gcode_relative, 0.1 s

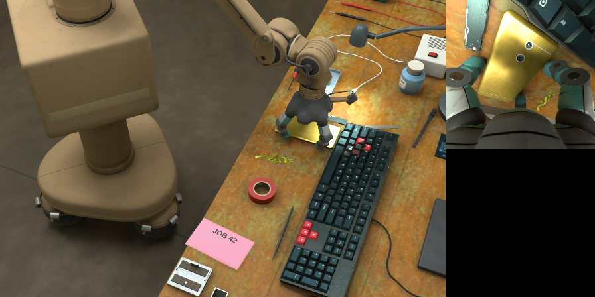R 444 -549 22, -4 -5 -100, -69 -72 7, 91, tips 0 -68 119, 43 25 120, -43 25 119. Camera -65 -1401 1080, 21 62 -75, 94 -35 -2

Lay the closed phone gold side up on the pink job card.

G91 G1 X0.0 Y0.0 Z0.0 A0.0 B0.0 C0.0 S85.8
M100 (thumb) 0.0 -4.4 -0.8
M100 (index) -2.0 -0.6 0.1
M100 (middle) -3.9 1.4 0.1
